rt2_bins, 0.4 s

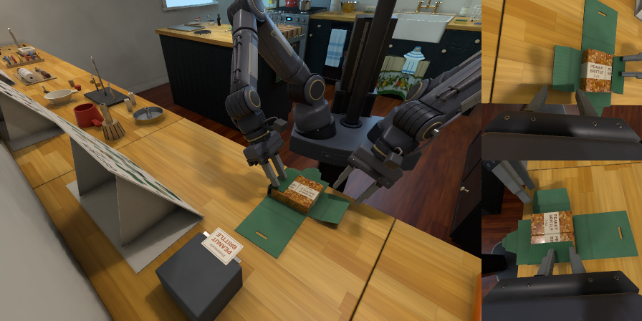R 468 -219 931, 19 50 -84, 94 -35 0, 28. L 457 -36 919, 21 -41 -89, -34 -88 33, 56. Base. Camera 951 -159 1374, -74 -26 -62, -31 95 -3

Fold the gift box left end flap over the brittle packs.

0 128 128 128 128 128 128 189 136 115 130 126 129 129 126 128 128 128
